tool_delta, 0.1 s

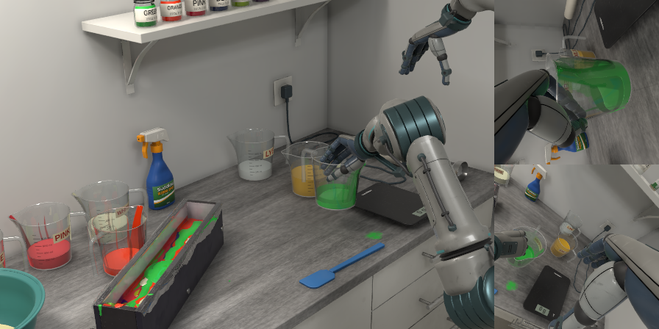R 380 442 1550, 0 100 0, -65 0 76, 93, tips 15 -10 122, 21 103 119, 4 105 123, -13 105 119, -28 101 98. L 174 680 1541, -69 71 12, -19 -2 -98, 0, tips 15 -41 121, 21 -53 120, 4 -55 122, -12 -59 118, -27 -58 107. Camera 854, -2 38 92, 100 4 0

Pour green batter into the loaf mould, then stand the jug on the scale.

R500500500 L525455485511499510500t502470482i499510496m502511494r500501500l500500500
